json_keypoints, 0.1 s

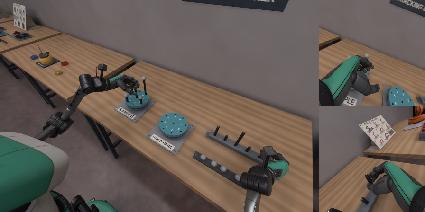R 745 -523 87, 80 30 -52, 35 -94 0, 7, tips 15 36 124, 24 58 125, 6 58 125, -10 41 63, -21 39 56. L 658 94 199, 42 -70 -58, -85 -52 1, 52, tips 15 -14 125, 21 -80 126, 4 -81 125, -12 -81 122, -27 -83 109. Base. Camera 273 -346 652, 56 43 -71, 59 -81 -3
{"right": {"points": [649.1, -559.5, 148.9, 740.4, -510.7, 86.8, 749.8, -535.6, 86.7], "thumb": [15.1, 36.3, 124.3], "index": [23.6, 57.5, 125.1], "middle": [6.5, 58.2, 125.3], "ring": [-9.6, 40.6, 62.8], "little": [-20.8, 39.5, 56.5]}, "left": {"points": [607.4, 177.1, 268.8, 627.2, 75.0, 199.1, 688.3, 112.3, 198.5], "thumb": [15.0, -13.8, 124.6], "index": [20.9, -80.2, 125.5], "middle": [4.1, -80.6, 125.1], "ring": [-12.4, -80.8, 121.6], "little": [-27.0, -83.2, 108.8]}, "base": [0.0, 0.0, 0.000]}

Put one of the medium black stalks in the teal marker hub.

{"right": {"points": [632.7, -551.8, 166.3, 724.3, -504.5, 104.2, 731.7, -523.1, 104.1], "thumb": [15.8, 45.9, 121.7], "index": [22.8, 53.5, 123.6], "middle": [6.4, 53.2, 123.3], "ring": [-9.6, 40.7, 61.3], "little": [-20.3, 40.2, 55.1]}, "left": {"points": [607.0, 176.9, 268.9, 626.8, 74.8, 199.2, 688.0, 112.2, 198.7], "thumb": [15.1, -13.5, 124.6], "index": [20.9, -80.1, 126.0], "middle": [4.1, -79.9, 125.8], "ring": [-12.4, -81.2, 121.6]}, "base": [-0.1, 0.0, 0.000]}
